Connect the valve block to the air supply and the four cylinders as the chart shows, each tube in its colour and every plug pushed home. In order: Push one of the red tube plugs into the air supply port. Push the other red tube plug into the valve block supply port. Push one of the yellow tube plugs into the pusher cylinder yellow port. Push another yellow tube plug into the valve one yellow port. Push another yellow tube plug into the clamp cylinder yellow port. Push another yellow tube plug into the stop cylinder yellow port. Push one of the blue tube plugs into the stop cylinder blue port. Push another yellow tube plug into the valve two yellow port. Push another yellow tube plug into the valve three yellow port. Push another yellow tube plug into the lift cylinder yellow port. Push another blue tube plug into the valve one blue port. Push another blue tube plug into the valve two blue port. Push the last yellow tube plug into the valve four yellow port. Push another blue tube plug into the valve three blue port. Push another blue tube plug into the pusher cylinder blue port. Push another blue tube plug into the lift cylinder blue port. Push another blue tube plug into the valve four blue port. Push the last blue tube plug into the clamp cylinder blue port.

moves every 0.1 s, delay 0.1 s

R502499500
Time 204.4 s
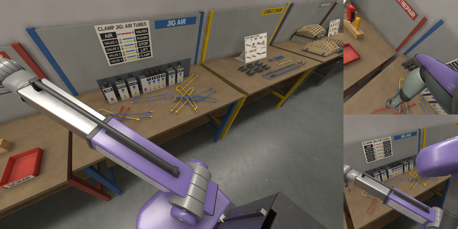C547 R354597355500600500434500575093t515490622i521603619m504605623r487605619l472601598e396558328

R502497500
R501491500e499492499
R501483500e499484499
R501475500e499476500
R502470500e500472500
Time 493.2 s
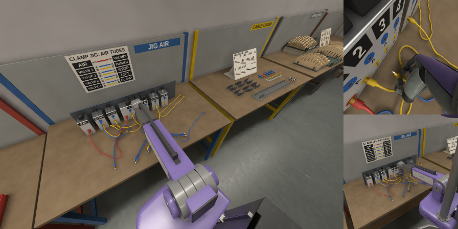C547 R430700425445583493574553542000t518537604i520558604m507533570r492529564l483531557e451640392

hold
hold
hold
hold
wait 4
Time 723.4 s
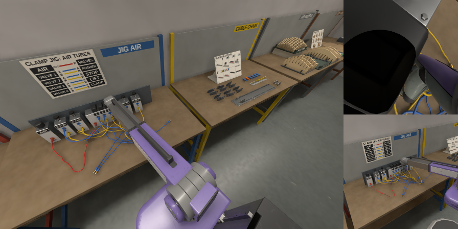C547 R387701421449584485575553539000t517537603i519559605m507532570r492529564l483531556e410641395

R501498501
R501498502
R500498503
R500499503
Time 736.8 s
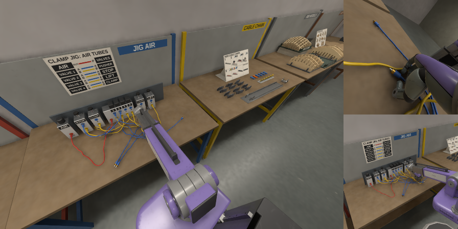C547 R469710408506600505591496459009t517528603i518568605m506536587r492531578l482532571e451654393

hold
hold
hold
Ri499500500
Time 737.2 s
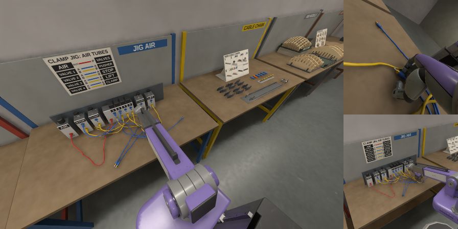C547 R470710409506600505591497459010t517528604i518568605m506536587r492531578l482532571e452654393

hold
hold
Rt502499501
Rt501501501i500499500
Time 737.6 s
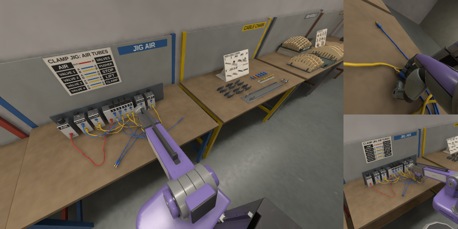C547 R470710409506600505591497459010t517528604i517568605m506536587r492531578l482532571e452654393

R501502501t501505501i501495500
R501502502
R502503502t500504500i500495499
Ri500495499
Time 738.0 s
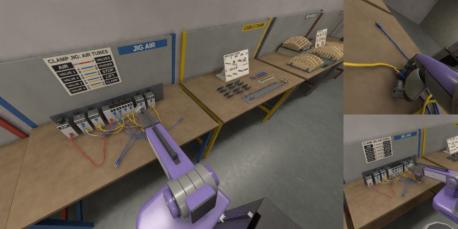C547 R470710409506600505591497459005t517531604i518564605m506536587r492531578l482532571e452654394

hold
Rt501502501i501496500
Rt501503501i501496499
Ri501496499
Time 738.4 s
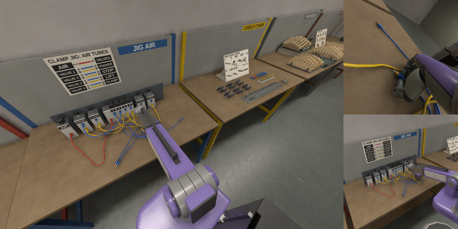C547 R470710409506600505591497459001t517533603i519560604m506536587r492531578l482532571e452655394

Rt500502500
Rt501508497i501491495m500499496r500499496l501500497
Rt502514493i503485490m500498496l502499496
Rt502516492i503484489m500498496r500499496
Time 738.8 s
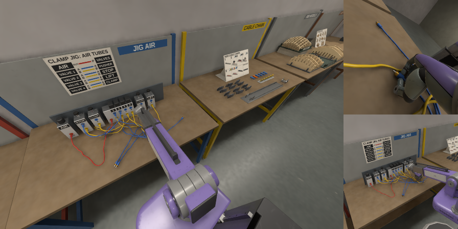C547 R470710409506600505591497459000t517535602i519559603m506536585r492531577l482532569e452655394

Rm500498496r500499496l502500496
Rm500498496r500499496l502500496
R501498500m500499496r500499496
R501492500t502515492m500499496r500499496l501499496
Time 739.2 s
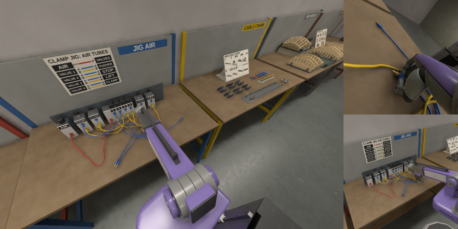C547 R470710409506600505591497459000t517536602i520558603m506533580r492530573l484531564e452655394

R499481500500499500500i502484489m500499496r500499496l500499496
R495469499501497501500i503483489m500499496r500499496
R487461498502494503500m501499496r500499496l500500497
R478456497504489505500m501499496r500499496
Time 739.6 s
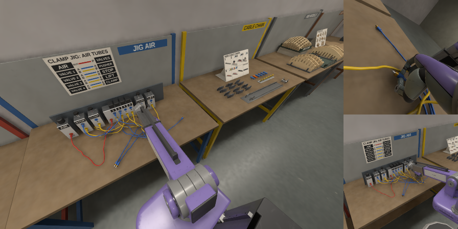C547 R469702409505600506592497461000t517536604i519558604m506532575r492529569l483530559e451646392

R468457496505484508500
R460461495506480510500t503516490m500500497r500500497l500501499
R456473494506478511500
R454486494506476512500
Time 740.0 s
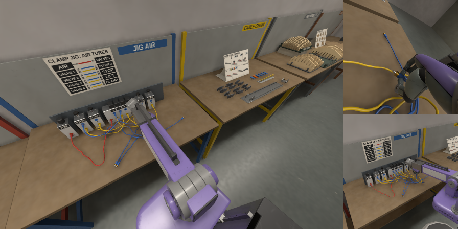C547 R456687408493599512598509481000t517536604i519558604m507532572r492528565l483531557e444632382

R453494493505476514500
R452497494504476515500m500501499r500501498
R450495496502476515500
R449491501501476514500
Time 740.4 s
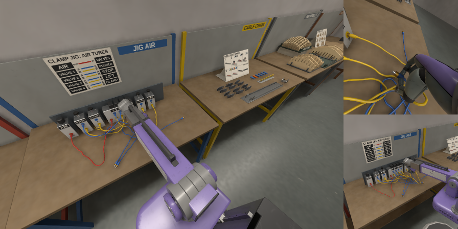C547 R437685406473595513596525512000t516536604i519558604m507532570r492529564l483531556e439628372

R450493511500478512500
R454500522500481509500
R462507530500486506500
R472510532500490504500
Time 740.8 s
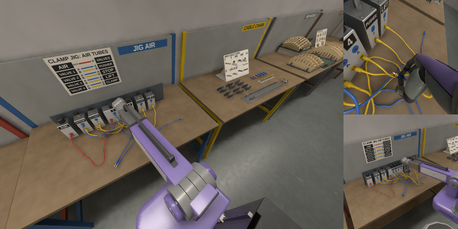C547 R418683411459591503585537537000t516536604i519558604m507533570r492529564l483531556e432627377

R481510528500494502500
R488508520500496501500
R493505511
R498502505
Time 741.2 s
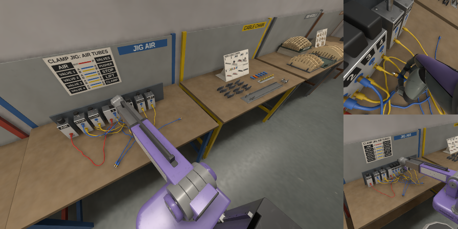C547 R411687420457590499581539544000t516536604i519558604m507533570r492529564l483531556e427630385

hold
R501499500
hold
hold
hold
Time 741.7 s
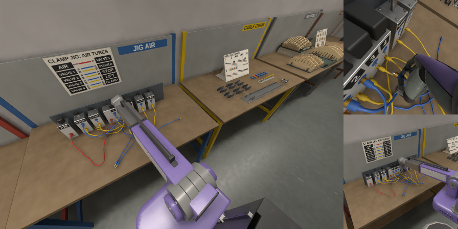C547 R410687421456590500581539544000t516536604i519558604m507533570r492529564l483531556e427630386

R501499500500499500500
hold
R500499501
R498498504497501499500
R496497508494501497500
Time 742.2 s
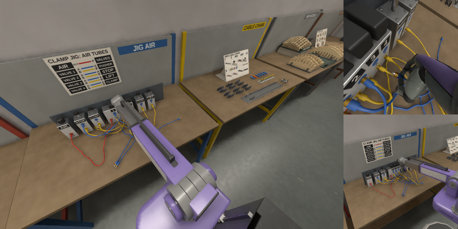C547 R410687421457590499580539545000t516536604i519558604m507533570r492529564l483531556e427630387

R494496512492501496500
R493496514492501495500
R493497515492501495500
R493497515492501495500
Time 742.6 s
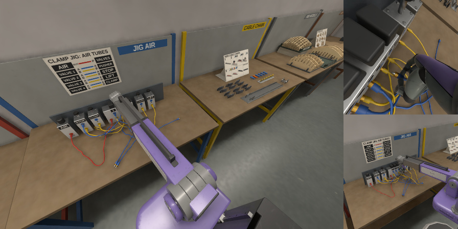C547 R408686426462592490583539539000t516536604i519558604m507533570r492529564l483531556e421628397

R493497514493501497500
R494498511495500498500
R497499507498500499500
R499499504
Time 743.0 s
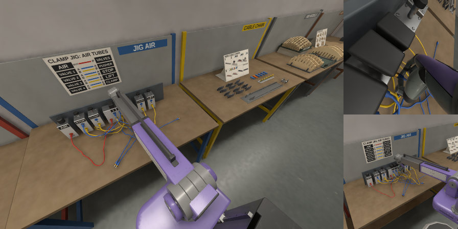C547 R405686430465592483585538536000t516536604i519558604m507533570r492529564l483531556e416627405

hold
hold
hold
hold
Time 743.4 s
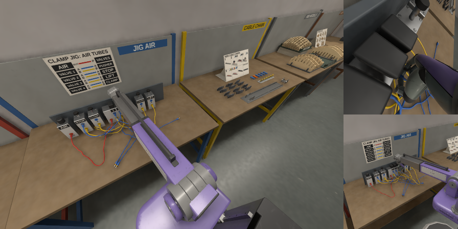C547 R405686430465592484585538536000t516536604i519558604m507533570r492529564l483531556e416628405

hold
hold
R501498499
Rt504517488i503485489
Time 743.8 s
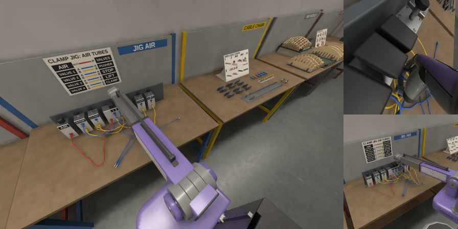C547 R405686430465592484585538536000t516536605i519557604m507533570r492529564l483531556e416627405

hold
hold
hold
hold
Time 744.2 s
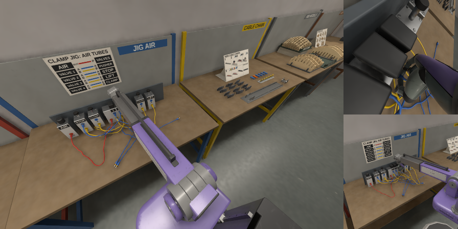C547 R405686430465592484585538536000t516536605i520557603m507533570r492529564l483531556e416627405

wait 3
R501499500
R501498501i502486491
R500498502
R499498502
R499499502
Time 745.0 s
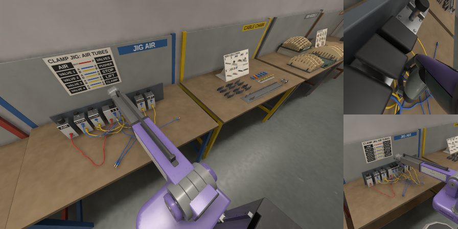C547 R405686431465592484585538536000t516536605i519557604m507533570r492529564l483531556e415627406

R499499503
hold
hold
hold
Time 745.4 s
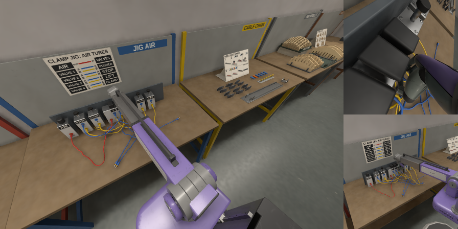C547 R404686432465592484585538536000t516536605i519557604m507533570r492529564l483531556e415627406

hold
Rt505517487
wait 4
R500499502
R500498503499500500500
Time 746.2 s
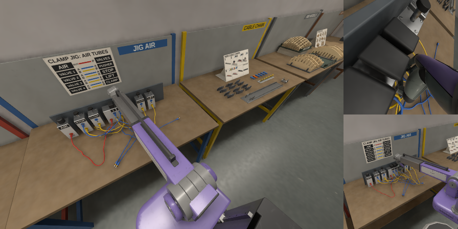C547 R404686432465592484585538536000t517536605i519557604m507533570r492529564l483531556e415627406

R500498503497499499500
R500498502497500498500
R499498502498502499500
R499499502500503500500
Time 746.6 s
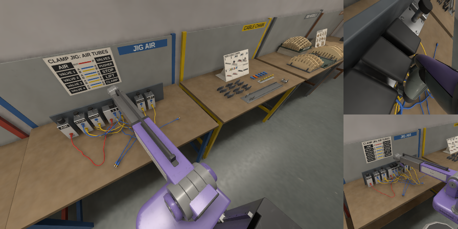C547 R404685432467592481586538535000t517537605i519557604m507533570r492529564l483531556e414627408

R499500502502501501500
R500500502504498502500
R500500503504496502500
R500500503504497502500
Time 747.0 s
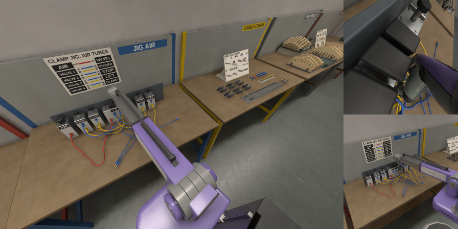C547 R404686432465592484585538537000t517537605i519558604m507533570r492529564l483531556e415627407

R499500502503501502500
R499499502501503501500
R499499502498502499500
R499498503496500498500
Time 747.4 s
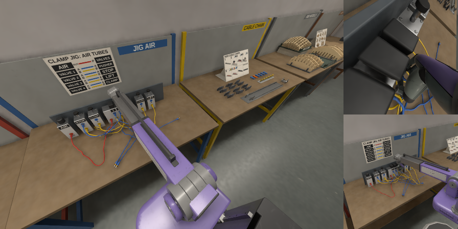C547 R404686432464592486585538536000t517537605i519558604m507533570r492529564l483531556e415628406

hold
hold
Rt505517486i503486492
hold
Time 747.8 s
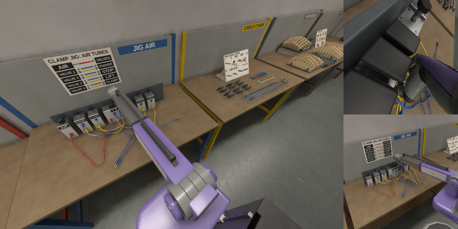C547 R404686432465592483585538536000t517537605i519558604m507533570r492529564l483531556e414627408

hold
hold
R499500504
R499500505501500501500
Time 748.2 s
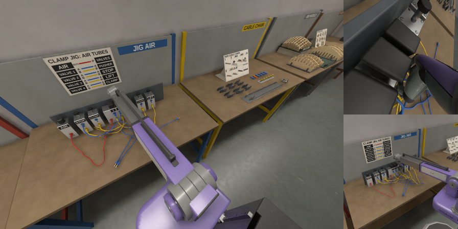C547 R404686432465592483585538536000t517537605i519558604m507533570r492529564l483531556e414627408

R499501504503501502500
R499501504504500502500
R499500504503497501500
R500499505500497500500
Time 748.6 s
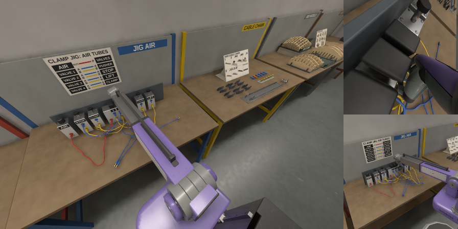C547 R404686433464592487584538538000t517537605i519558604m507533570r492529564l483531556e415628406

R499499505497499499500
R498498504495503498500
R497498504495505497500
R498498504495503497500
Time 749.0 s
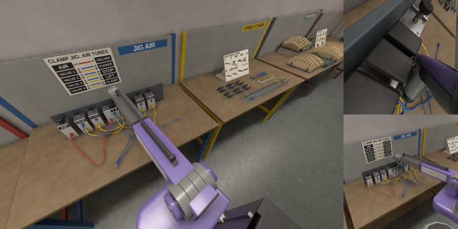C547 R403686434466592483586538535000t517537605i519558604m507533570r492529564l483531556e413627409

R499498504497498498500
R500499505499496500500
R499500505503498502500
R499501505504501502500
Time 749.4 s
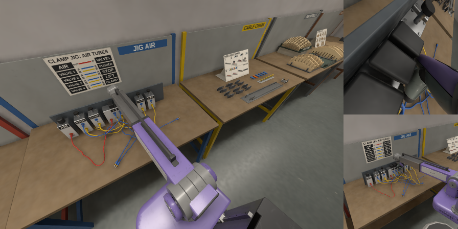C547 R403685434467592481585538536000t516537605i519558604m507533570r492529564l483531556e413627410

hold
hold
hold
R501500501
R504500497
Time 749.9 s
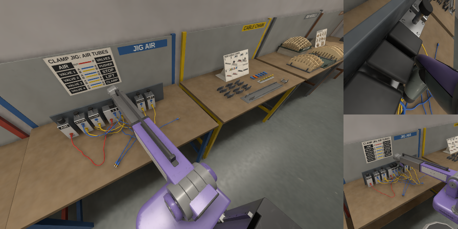C547 R403686434466593484585538536000t516537605i519558604m507533570r492529564l483531556e414627409

R504500497
hold
hold
R502498499
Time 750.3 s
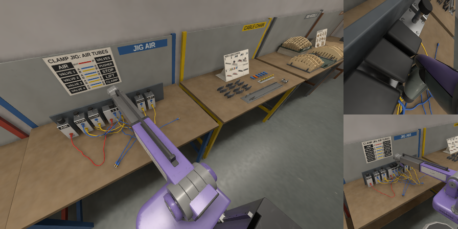C547 R404686433466593484585538536000t518536605i519558604m507533570r492529564l483531556e415627407

hold
hold
R502499500
Rt502516487i502488493
R502499499t501507496i501495498
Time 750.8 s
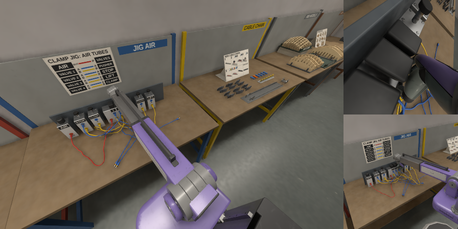C547 R404686432466593483585538536000t518537605i519558604m507533570r492529564l483531556e414627407

Rt500499500i499500500r500501500
R502499499i497500500r500499500
Rt500499500i499501500r500499500
Rt500499500r500500499
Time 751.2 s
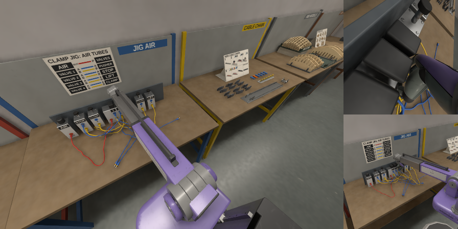C547 R404686432466593484585538536000t518535606i519559605m507533570r493528564l483531557e415627407

R501499499t500498500i500502500
Rt500494499i499506500m500500504r500501502l500500502
Rt499491499i498510500m499501510r499501507l500500504
Rm499501511r499500505l500500509
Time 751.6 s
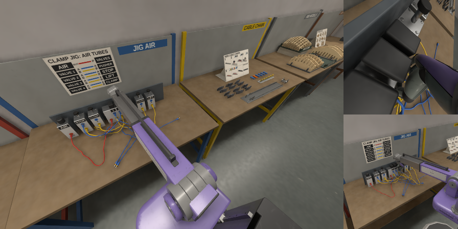C547 R404686432466592484585538536005t518529605i518565605m507533574r492529567l483531558e415627407

Rt499497499i499504500r499499506l500501510
Rm500501505r500501503l500500506
Rm500501503r500501503
Rm500501503r500501503l500501502
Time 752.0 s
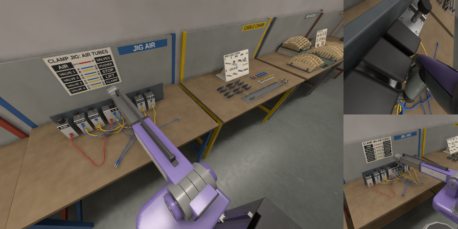C547 R404686432466592484585538536011t517526604i517570605m507534583r492530574l482531566e414627407

R501498499m500501503l500501502
R502492498m500501503r499501503l500501502
R503484497m500501502l500501502
R508475493m500502502l500501502
R516470489501502500500
